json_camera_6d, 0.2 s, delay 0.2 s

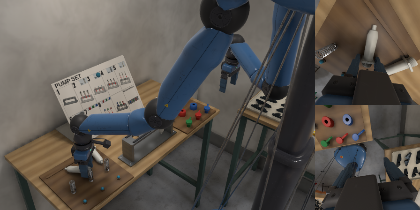R 345 -95 1476, -2 83 55, 65 -41 64, 94. L -280 256 1196, -3 84 55, 13 -54 83, 43. Base. Camera 1710, 2 -83 -55
{"right": {"position": [0.345, -0.095, 1.476], "rotation": [-0.758, -0.376, 0.533, 0.652, -0.406, 0.640], "gripper": 0.094}, "left": {"position": [-0.280, 0.256, 1.196], "rotation": [-0.992, -0.093, 0.089, 0.126, -0.541, 0.831], "gripper": 0.043}, "base": [0.000, 0.000, 0.000]}

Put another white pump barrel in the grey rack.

{"right": {"position": [0.345, -0.095, 1.476], "rotation": [-0.758, -0.376, 0.533, 0.652, -0.406, 0.640], "gripper": 0.094}, "left": {"position": [-0.279, 0.257, 1.196], "rotation": [-0.993, -0.085, 0.084, 0.117, -0.549, 0.828], "gripper": 0.028}, "base": [0.000, 0.000, 0.000]}
